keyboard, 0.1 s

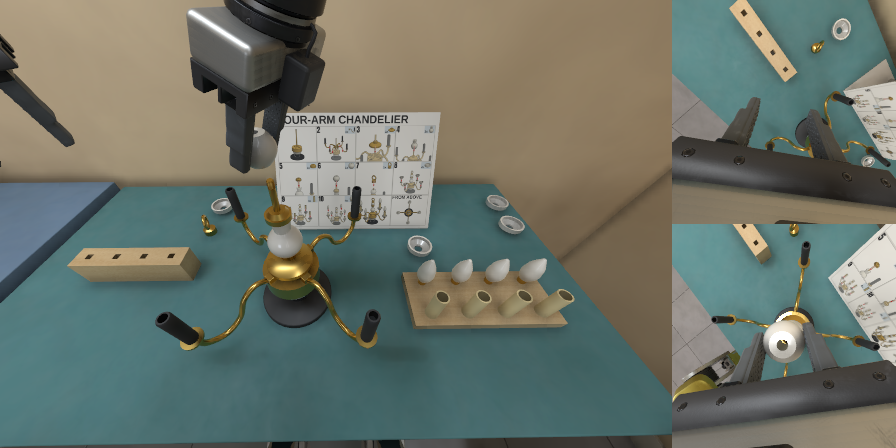R -92 126 244, -36 92 15, 39 1 92, 44. L -353 119 242, -8 98 20, 77 -7 64, 56. Base. Head 0 46. Camera 474, 0 72 70, 100 0 0

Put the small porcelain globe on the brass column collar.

R> f1 x10
